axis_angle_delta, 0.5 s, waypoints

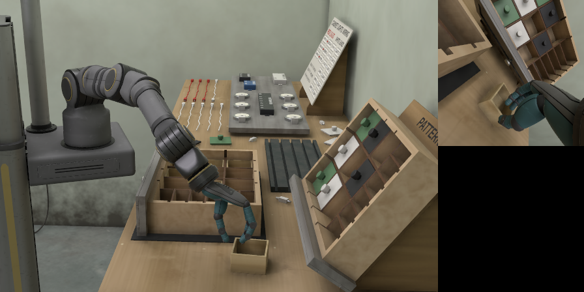R 272 -636 59, -2 -25 -97, 89 -44 9, 21, tips 13 22 105, 18 56 105, 3 56 105. Base. Camera -85 -1601 593, 30 90 -32, 95 -31 1

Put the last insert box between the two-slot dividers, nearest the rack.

position: 0.0 0.1 -2.1; rotation: 0.86 -0.51 0.00 0.5; gripper: 2.0; thumb: 0.0 0.0 0.0; index: 0.0 0.0 0.0; middle: 0.0 -0.1 0.0
